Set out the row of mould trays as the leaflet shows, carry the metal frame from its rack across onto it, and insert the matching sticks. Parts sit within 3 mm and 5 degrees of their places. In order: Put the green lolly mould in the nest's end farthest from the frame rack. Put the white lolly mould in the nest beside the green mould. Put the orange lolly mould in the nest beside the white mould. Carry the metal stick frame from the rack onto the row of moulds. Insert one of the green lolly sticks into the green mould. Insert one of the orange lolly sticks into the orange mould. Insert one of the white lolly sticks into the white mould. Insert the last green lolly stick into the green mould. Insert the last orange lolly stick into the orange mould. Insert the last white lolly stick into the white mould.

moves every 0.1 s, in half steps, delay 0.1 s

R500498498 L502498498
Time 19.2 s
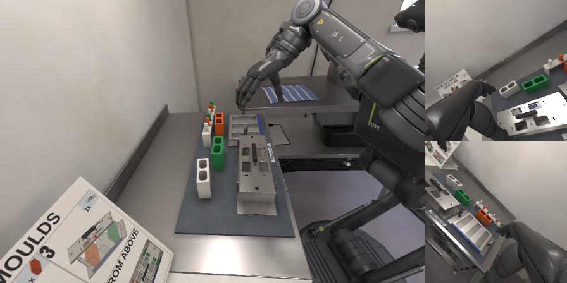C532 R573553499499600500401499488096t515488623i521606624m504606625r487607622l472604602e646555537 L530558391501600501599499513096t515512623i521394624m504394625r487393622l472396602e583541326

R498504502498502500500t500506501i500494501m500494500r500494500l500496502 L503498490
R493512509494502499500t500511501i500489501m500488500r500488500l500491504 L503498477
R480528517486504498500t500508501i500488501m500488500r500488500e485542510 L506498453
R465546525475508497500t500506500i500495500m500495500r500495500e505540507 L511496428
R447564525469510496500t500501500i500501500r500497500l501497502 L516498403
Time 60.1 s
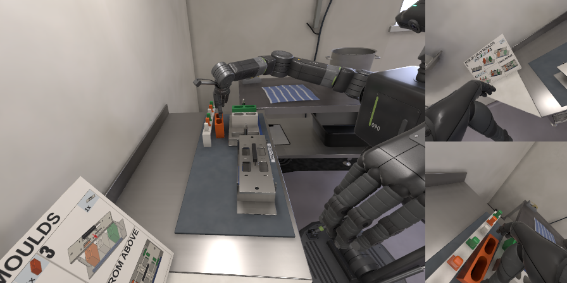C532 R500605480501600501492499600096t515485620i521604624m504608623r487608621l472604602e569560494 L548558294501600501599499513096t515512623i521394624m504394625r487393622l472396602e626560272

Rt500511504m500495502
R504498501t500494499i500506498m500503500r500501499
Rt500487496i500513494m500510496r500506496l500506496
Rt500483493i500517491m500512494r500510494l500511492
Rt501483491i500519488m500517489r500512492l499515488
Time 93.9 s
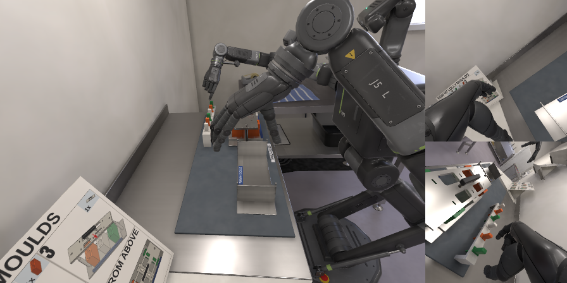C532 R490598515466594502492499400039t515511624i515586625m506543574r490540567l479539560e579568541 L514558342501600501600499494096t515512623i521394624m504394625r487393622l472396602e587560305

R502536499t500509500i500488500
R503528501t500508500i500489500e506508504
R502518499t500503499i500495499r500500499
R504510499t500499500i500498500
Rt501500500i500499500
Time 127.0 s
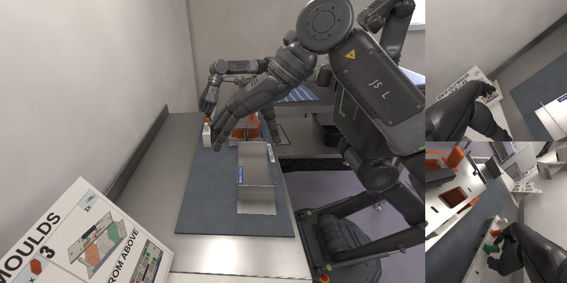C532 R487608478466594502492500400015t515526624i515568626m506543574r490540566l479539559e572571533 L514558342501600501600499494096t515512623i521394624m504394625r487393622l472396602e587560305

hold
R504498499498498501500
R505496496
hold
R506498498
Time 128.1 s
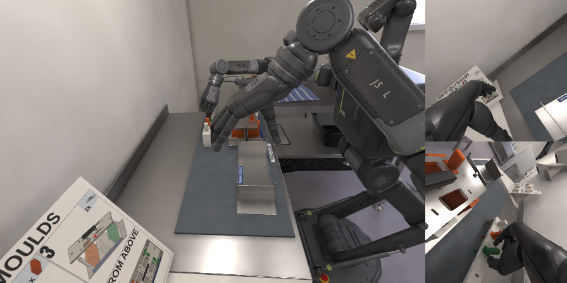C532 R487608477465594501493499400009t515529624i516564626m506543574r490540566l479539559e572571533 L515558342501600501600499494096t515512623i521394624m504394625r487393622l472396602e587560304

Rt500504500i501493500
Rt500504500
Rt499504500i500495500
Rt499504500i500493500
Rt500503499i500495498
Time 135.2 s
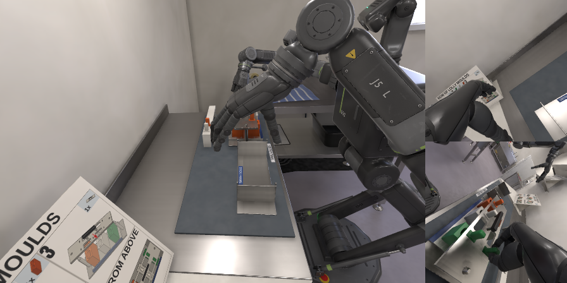C532 R524601502466594499497497400001t515534625i516556626m507545565r490542557l478542552e606571560 L515558342501600501600499494096t515512623i521394624m504394625r487393622l472396602e587560305

Rt500507498i501493498
Rt500502499i500498499
Rt500499500i500501500
Rt500499500i500501500
Rt500498500i500502500
Rt500498500i500502500
Rt500495500i499507500m500500501r500500501l500499501
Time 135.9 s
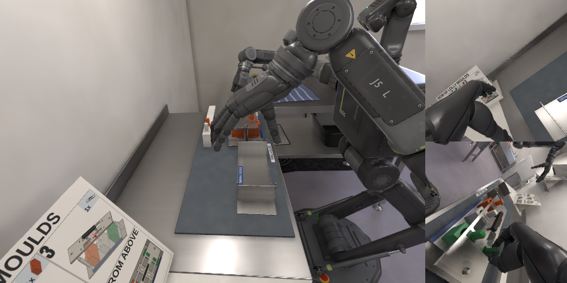C532 R524601502466594499497497400004t515532625i516558627m507545565r490542557l478542552e606571560 L515558342501600501600499494096t515512623i521394624m504394625r487393622l472396602e587560305

Rt500492500i499510499m500500502r500500502l500498504
Rt500495500i499508499m500497505r500499506l500500503
Rt500499500i499504499m500498505l500500503
Rm500500503r500500503l500500503
Rm500500502r500500502l500500502
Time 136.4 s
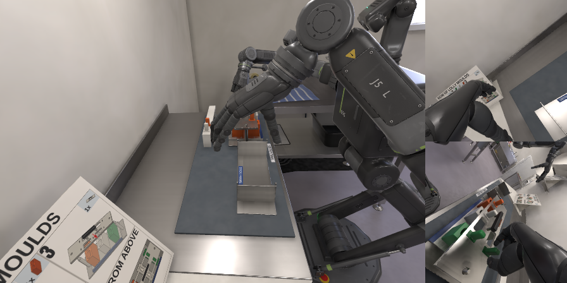C532 R524601502466594499497497400015t515525625i515568625m507542569r490541562l478541556e606571560 L515558342501600501600499494096t515512623i521394624m504394625r487393622l472396602e587560305

R503496501i500499500m500500502r500500502
R502486499l501500501
R502472499m500500502
R496450493r500499501
R486436484m499501502l500499501
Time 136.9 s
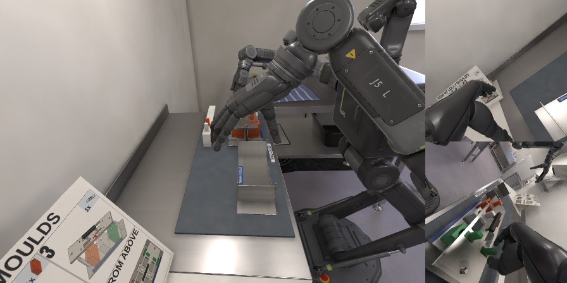C532 R524597502466594499496497400013t515526625i515567625m507542573r490541565l478540558e605569559 L515558342501600501600499494096t515512623i521394624m504394625r487393622l472396602e587560305

R462446462502502499500
R440472440
R422498423e415482448
R416514416501502502500e415482440
R414520417501504502500
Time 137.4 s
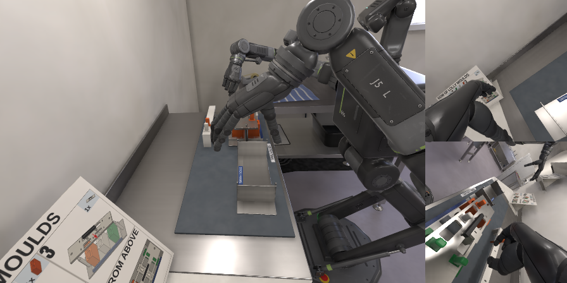C532 R510591488467594500495498400014t515526625i515567625m506543574r490540566l478539559e589565549 L514559342501600501600499494096t515512623i521394624m504394625r487393622l472396602e587560305

R414518417
R416522418503502501500
R419524419503502501500
R431532430
R447544448
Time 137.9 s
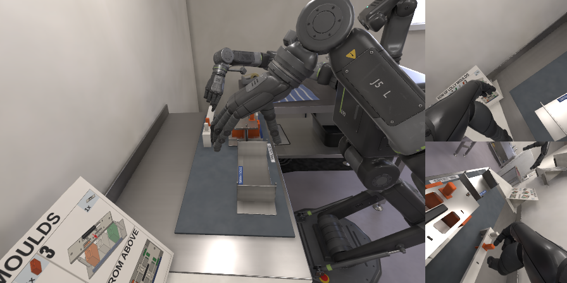C532 R492596471467594502494499400014t515526625i515567625m506543574r490540566l478539559e573564534 L515558342501600501600499494096t515512623i521394624m504394625r487393622l472396602e587560304

R468548473
R487544492e493520492
R499536503e501510504
R503530503e504510507
R503514501e503508503
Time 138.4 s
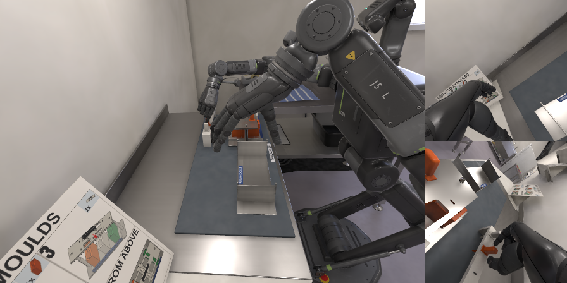C532 R486607465466594502493500400014t515526625i515567625m506543574r490540566l478539559e568569527 L515558342501600501600499494096t515512623i521394624m504394625r487393622l472396602e587560305

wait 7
R503498503
hold
hold
hold
Rt500506500i500495500
R501498502
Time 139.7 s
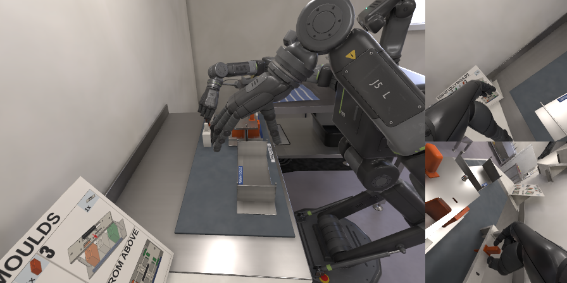C532 R486608465466594502493499400014t515527625i515567625m506543574r490540566l478539559e568570527 L515558342501600501600499494096t515512623i521394624m504394625r487393622l472396602e587560305

Rt500506500i500495500
Rt500505500i501495500
Rt500505500i501495500
Rt499505500i500495500
Rt500502500i500498500
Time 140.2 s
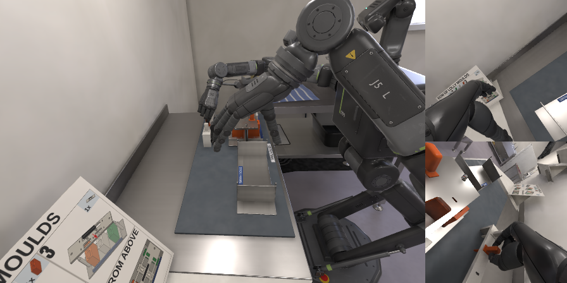C532 R486608465466594502493499400002t515535625i516560626m506543574r490540566l478539559e568570527 L515558342501600501600499494096t515512623i521394624m504394625r487393622l472396602e587560305

Rt500505498i500495498m500500499r500500499l501500500
Rt501508497i501492497m501500497r500500497l501500497
hold
R503492501t501509498i501492498m500500497r500500497
R504480501m500500497r500500497l500500498
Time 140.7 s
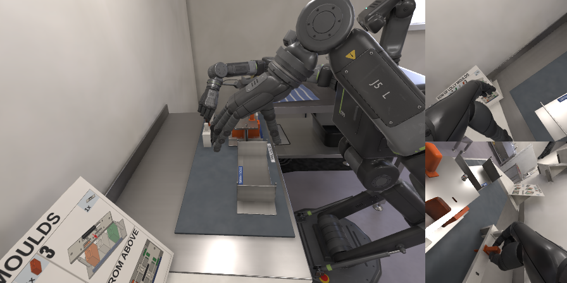C532 R486608465466594502493499400000t515536624i516559625m507544571r490540563l479539557e568570527 L515558342501600501600499494096t515512623i521394624m504394625r487393622l472396602e587560305

R504464501m500500497l500501498
R505448503m500500497r500500497l500501498
R503426503
R504404505m500500497r500501498l500501498
R516396503e508446493
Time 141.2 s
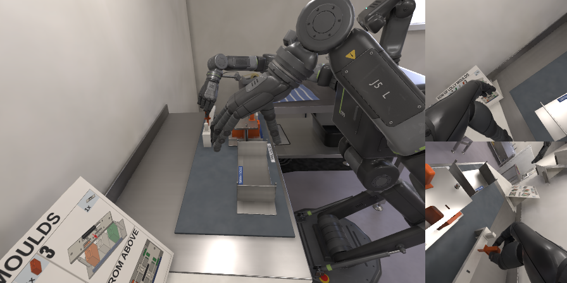C532 R486597465466594502493499400000t515536625i516559626m506544567r490540559l478541554e568566526 L515558342501600501600499494096t515512623i521394624m504394625r487393622l472396602e587560305

R537404498498502501500
R563428492m500501498r500501499
R587458488498500501500
R601488488
R612508488498498501500e553500565
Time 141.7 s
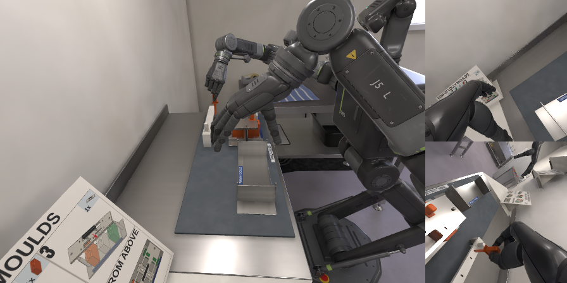C532 R499580464465594501493499400001t515536625i516559626m507545564r490541558l478541553e572557530 L515558342501600501600499494096t515512623i521394624m504394625r487393622l472396602e587560304

R604520489
R586522493497500499500
R563518494497500499500
R544514494
R530510494
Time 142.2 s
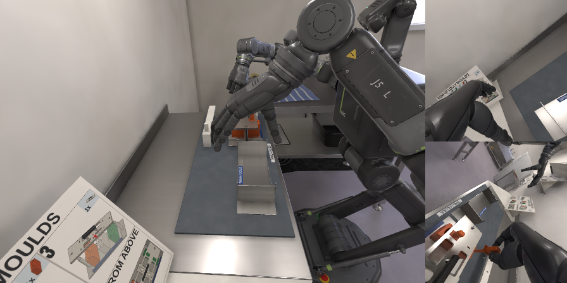C532 R519584461465594500493497400001t515536625i516559626m507545564r490541558l478541553e583558542 L515558342501600501600499494096t515512623i521394624m504394625r487393622l472396602e587560305

hold
hold
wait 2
R502498499499502498500
R499502498501502496500
R499506498
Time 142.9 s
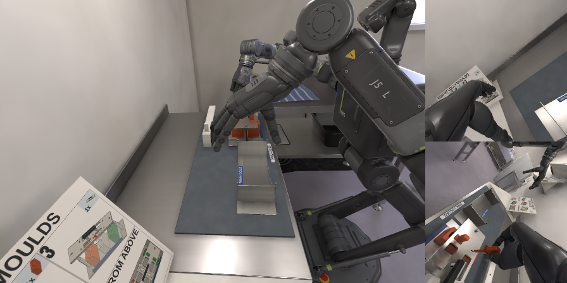C532 R521586461466594500493497400001t515536625i516559626m507545564r490541558l478541553e584558544 L515558342501600501600499494096t515512623i521394624m504394625r487393622l472396602e587560305

R500508500
R503508501
R503508501
R503510501
R503510501
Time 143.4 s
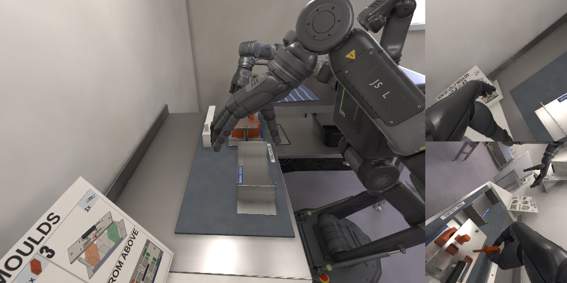C532 R521588460467594500492498400001t515536625i516559626m507545564r490541558l478541553e583559543 L515558342501600501600499494096t515512623i521394624m504394625r487393622l472396602e587560305

R503510501
R501508502
hold
hold
R503498501
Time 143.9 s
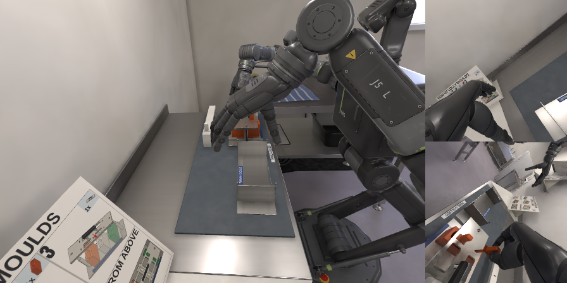C532 R521590460467594500492498400001t515536625i516559626m507545564r490541558l478541553e583560544 L515558342501600501600499494096t515512623i521394624m504394625r487393622l472396602e587560305

hold
hold
R503506501e501498502
R503516501e503500503
R505528503
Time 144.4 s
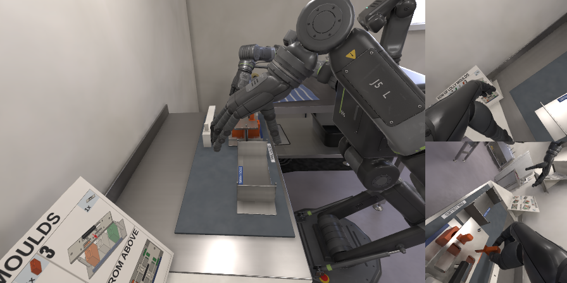C532 R521591460467594500492498400001t515536625i516559626m507545564r490541558l478541553e583560544 L515558342501600501600499494096t515512623i521394624m504394625r487393622l472396602e587560305

R505536503
R505538503498502501500
R503534501
R503526501
R503520501
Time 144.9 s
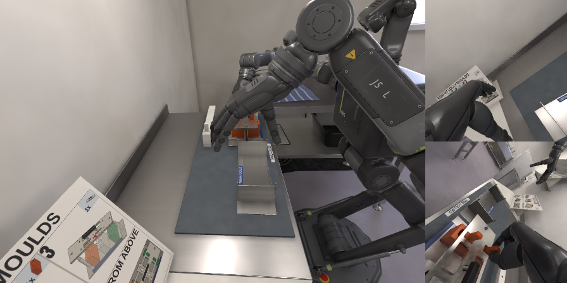C532 R521599460467594500491497400001t515536625i516559626m507545564r490541558l478541553e584563545 L515558342501600501600499494096t515512623i521394624m504394625r487393622l472396602e587560305

hold
hold
hold
Rt500506498i501494498r500501499
Rt500502499i500498499r500501500
Rt500499500i500501500r500499500
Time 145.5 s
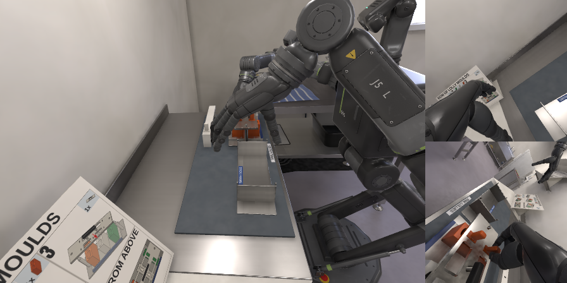C532 R521601460467594500491497400001t515536625i516559626m507545564r490542558l478541552e584564545 L515558342501600501600499494096t515512623i521394624m504394625r487393622l472396602e587560305

Rt500499500i500501500r500499500
Rt500498500i500502500
Rt500498500i499502500
Rt500494500i499505500m500500502r500500501l500500501
Rt500492500i499507500m500498504r500499504
